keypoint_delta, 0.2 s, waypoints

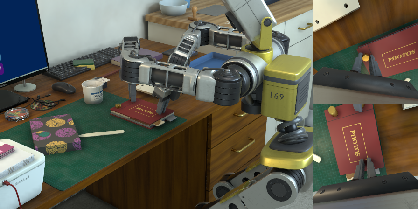R 7 802 1729, -27 94 22, 64 0 77, 9. L -102 801 1847, 0 100 0, 25 0 -97, 21. Base. Camera 843, 0 41 91, 100 1 0

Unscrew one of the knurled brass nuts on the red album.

R500503500497500497503500504 L500500500504501525497501476 B500500500
